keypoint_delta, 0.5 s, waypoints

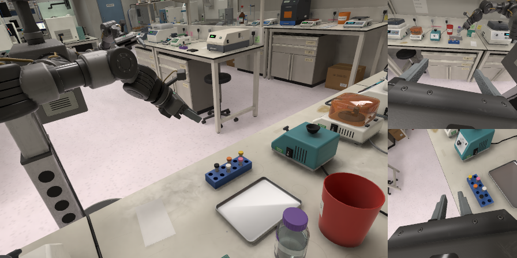R -29 320 661, 63 71 32, 38 8 -92, 27. L -331 184 1234, 52 33 -79, -85 17 -49, 110. Camera 512, -5 48 87, 99 10 0

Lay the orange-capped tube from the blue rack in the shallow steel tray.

R584596504518524402467516396 L501500500
